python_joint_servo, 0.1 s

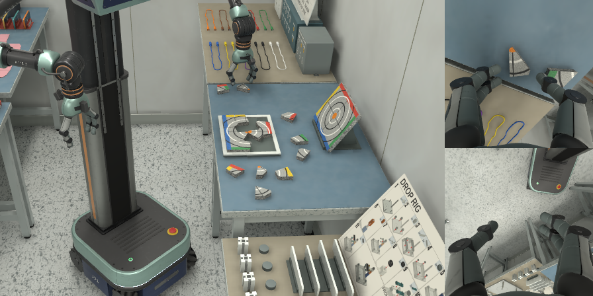R joints -39 53 137 40 -84 -65, 235 -320 165, 0 2 -100, -19 98 2, 70, tips 0 -44 146, 12 43 147, -12 43 147. L joints -51 61 106 46 -49 90, 192 470 41, 1 2 -100, -34 -94 -2, 58, tips 0 38 145, 12 -37 147, -12 -37 146. Torso joints 929. Base. Camera 1447 -1023 1111, -54 60 -59, 73 69 4
right.servo_j([-0.686, 0.933, 2.395, 0.691, -1.466, -1.129])
right.gripper.move(0.070)
right.move_thumb(0.000, -0.044, 0.146)
right.move_index(0.012, 0.043, 0.147)
right.move_middle(-0.012, 0.043, 0.147)
left.servo_j([-0.886, 1.072, 1.858, 0.801, -0.850, 1.576])
left.gripper.move(0.058)
left.move_thumb(0.000, 0.038, 0.145)
left.move_index(0.012, -0.037, 0.147)
left.move_middle(-0.012, -0.037, 0.146)
torso.move(0.929)
base.move(0.000, 0.000, 0.000)

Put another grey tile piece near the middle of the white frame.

right.gripper.move(0.071)
left.servo_j([-0.816, 0.963, 1.806, 0.768, -0.907, 1.477])
left.gripper.move(0.059)
left.move_middle(-0.012, -0.037, 0.147)
